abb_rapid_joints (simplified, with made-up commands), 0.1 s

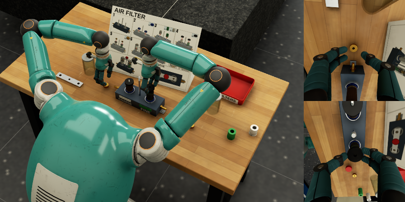R joints 142 56 -82 115 117 -87 88, 394 -44 972, 0 0 -100, 100 0 0, 32, tips 0 -24 145, 12 25 146, -12 24 146. L joints 117 81 -71 130 -75 89 77, 397 187 896, 0 -1 -100, 100 0 0, 32, tips 0 25 145, 12 -25 147, -12 -25 146. Torso joints 355. Base. Camera -653 -660 2337, 55 32 -77, 50 -86 0
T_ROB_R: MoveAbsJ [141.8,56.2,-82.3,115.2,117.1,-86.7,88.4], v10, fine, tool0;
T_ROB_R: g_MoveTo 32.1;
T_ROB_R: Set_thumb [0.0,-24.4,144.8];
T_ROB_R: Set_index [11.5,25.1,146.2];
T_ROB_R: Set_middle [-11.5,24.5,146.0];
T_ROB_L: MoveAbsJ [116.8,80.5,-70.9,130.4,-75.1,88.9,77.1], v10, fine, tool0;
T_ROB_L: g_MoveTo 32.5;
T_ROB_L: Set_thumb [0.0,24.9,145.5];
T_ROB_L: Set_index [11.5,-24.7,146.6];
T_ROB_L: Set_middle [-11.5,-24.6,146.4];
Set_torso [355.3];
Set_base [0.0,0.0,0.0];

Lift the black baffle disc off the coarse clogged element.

T_ROB_R: MoveAbsJ [142.0,56.9,-82.1,114.8,117.6,-87.4,87.5], v30, fine, tool0;
T_ROB_R: g_MoveTo 17.2;
T_ROB_R: Set_thumb [0.0,-12.7,141.0];
T_ROB_R: Set_index [11.5,16.0,144.1];
T_ROB_R: Set_middle [-11.5,15.7,143.8];
T_ROB_L: MoveAbsJ [117.6,79.1,-70.7,129.9,-74.6,89.4,78.2], v60, fine, tool0;
T_ROB_L: g_MoveTo 43.0;
T_ROB_L: Set_thumb [0.0,33.9,145.5];
T_ROB_L: Set_index [11.5,-32.7,146.6];
T_ROB_L: Set_middle [-11.5,-32.6,146.4];
Set_base [-0.1,-0.1,0.0];
